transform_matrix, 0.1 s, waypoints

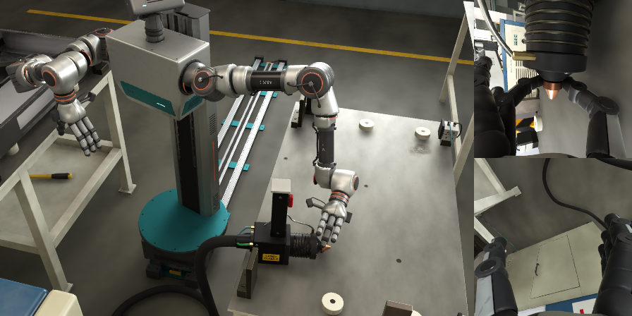R 508 75 282, 0 0 -100, 0 100 0, 126, tips 0 -75 145, 23 74 147, 0 74 147, -23 74 147. L 250 829 52, 92 19 -33, -30 -18 -94, 21, tips 0 20 144, 23 -83 143, 0 -18 146, -23 -79 145. Base. Camera 1212 1202 1210, -63 -45 -63, -58 81 0
right matrix: -1.000 0.000 0.000 0.508 0.000 1.000 0.001 0.075 0.000 0.001 -1.000 0.282; gripper: 0.126; thumb: 0.000 -0.075 0.145; index: 0.023 0.074 0.147; middle: 0.000 0.074 0.147; ring: -0.023 0.074 0.147
left matrix: 0.238 -0.300 0.924 0.250 -0.965 -0.182 0.189 0.829 0.111 -0.936 -0.333 0.052; gripper: 0.021; thumb: 0.000 0.020 0.144; index: 0.023 -0.083 0.143; middle: 0.000 -0.018 0.146; ring: -0.023 -0.079 0.145
base: 0.000 0.000 0.000

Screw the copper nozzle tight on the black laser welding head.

right matrix: -1.000 0.000 0.000 0.508 0.000 1.000 0.000 0.075 0.000 0.000 -1.000 0.282
left matrix: 0.229 -0.254 0.940 0.250 -0.969 -0.154 0.195 0.829 0.095 -0.955 -0.282 0.052; gripper: 0.007; thumb: 0.000 0.021 0.144; index: 0.023 -0.083 0.144; middle: 0.000 -0.019 0.147
base: 0.000 0.000 0.001
